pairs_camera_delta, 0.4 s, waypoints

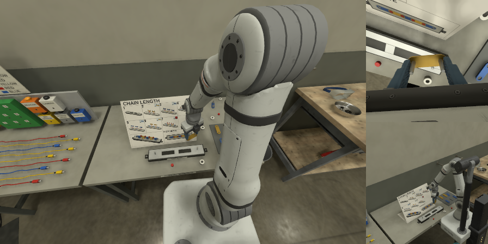R 49 71 710, 1 64 77, 84 -42 34, 58. Base. Camera 1580, 0 -64 -76

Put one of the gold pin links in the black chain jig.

position x=-40 y=+61 z=+10 rotation rx=+0.0 ry=+12.7 rz=+16.0 grip=-8 | base forward=+0 left=+0 turn_left=+0.0
